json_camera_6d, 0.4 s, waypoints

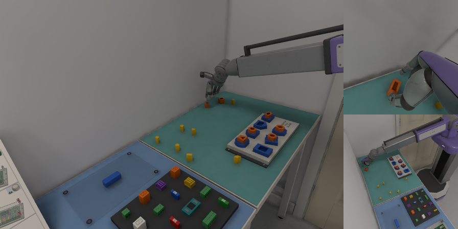R 188 -87 1149, -19 85 49, 9 -48 87, 27, tips 15 16 122, 15 80 123, 6 36 87, -8 31 78, -18 32 70. Base. Camera 1272, -6 -88 -47
{"arm": {"position": [0.188, -0.087, 1.149], "rotation": [-0.977, -0.212, -0.018, 0.088, -0.477, 0.874], "gripper": 0.027, "thumb": [0.015, 0.016, 0.122], "index": [0.015, 0.080, 0.123], "middle": [0.006, 0.036, 0.087], "ring": [-0.008, 0.031, 0.078], "little": [-0.018, 0.032, 0.070]}, "base": [0.000, 0.000, 0.000]}

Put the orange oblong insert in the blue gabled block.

{"arm": {"position": [0.189, -0.067, 1.161], "rotation": [-0.976, -0.217, -0.031, 0.079, -0.479, 0.874], "gripper": 0.024, "thumb": [0.015, 0.019, 0.122], "index": [0.015, 0.080, 0.123], "middle": [0.007, 0.037, 0.087], "ring": [-0.009, 0.031, 0.078], "little": [-0.017, 0.032, 0.070]}, "base": [0.000, 0.000, 0.000]}
